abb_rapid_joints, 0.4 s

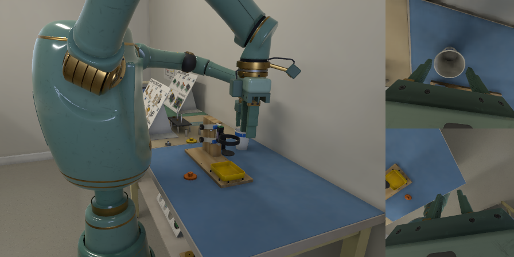R joints -23 137 23 119 143 -73 62, 388 -292 299, 0 0 -100, 0 -100 0, 36. L joints 88 40 -103 64 119 -88 67, 564 337 110, -1 0 -100, 30 -95 -1, 83. Torso joints 413. Base. Camera 206 -870 486, 9 95 -30, 100 -9 2
T_ROB_R: MoveAbsJ [-23.0,136.6,23.3,119.2,143.2,-73.0,62.0], vmax, fine, tool0;
T_ROB_R: g_MoveTo 35.7;
T_ROB_L: MoveAbsJ [88.1,40.0,-102.5,63.7,118.9,-88.0,67.0], vmax, fine, tool0;
T_ROB_L: g_MoveTo 82.9;
Set_torso [412.7];
Set_base [0.0,0.0,0.0];

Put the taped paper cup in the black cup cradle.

T_ROB_L: MoveAbsJ [85.0,39.2,-102.0,61.7,116.5,-84.5,64.7], vmax, fine, tool0;
Set_base [-0.1,0.0,0.0];
